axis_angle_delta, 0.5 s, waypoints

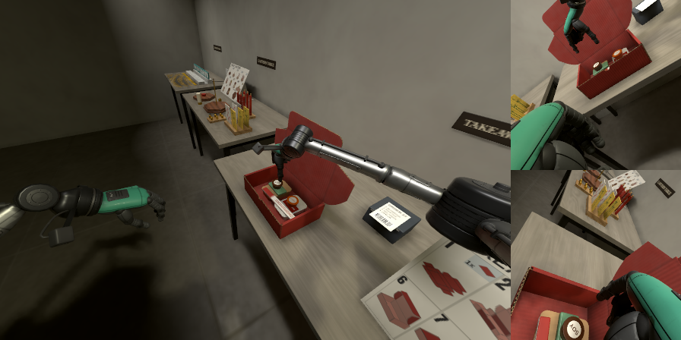R 627 -134 947, 8 -2 -100, 99 6 8, 55, tips 15 0 125, 15 96 126, 6 44 74, -10 40 65, -21 39 59. L 438 245 943, 10 -14 -99, -56 81 -17, 21, tips 15 -29 124, 21 -65 125, 4 -65 125, -13 -65 121, -27 -67 109. Base. Head -5 35. Camera 119 -8 1364, 77 -7 -63, -9 -100 1

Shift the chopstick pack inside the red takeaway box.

right position: -1.8 0.6 -0.5; rotation: 0.05 0.07 -1.00 21.5; gripper: 3.7; thumb: 0.0 1.2 -0.1; index: 0.0 -1.2 -0.1; middle: 0.0 0.0 0.0; ring: 0.0 0.0 0.0; little: 0.0 0.0 0.0
left position: 0.1 0.0 0.0; thumb: 0.0 0.0 0.0; index: 0.0 0.0 0.0; middle: 0.0 0.0 0.0; ring: 0.0 0.0 0.0; little: 0.0 0.0 0.0
base: 0.0 0.0 0.0
head: 0.2 0.0
